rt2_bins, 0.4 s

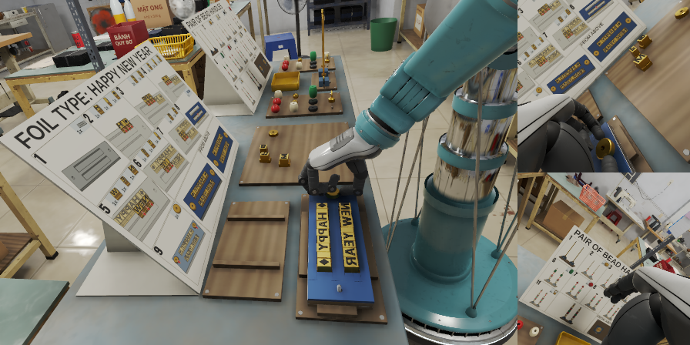R 464 -89 320, 0 0 -100, 100 0 0, 96, tips 15 -12 123, 21 106 124, 4 106 125. L 262 388 14, 0 0 -100, -97 -26 0, 13, tips 17 -27 106, 18 -67 108, 6 -44 71. Base. Camera 170 821 379, 38 -73 -56, -92 -38 -13

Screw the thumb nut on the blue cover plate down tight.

0 128 128 128 128 128 128 0 128 128 128 128 128 128 128 128 128 128 128 128 128 128 128 255 126 124 127 129 133 126 128 128 128 128 128 128
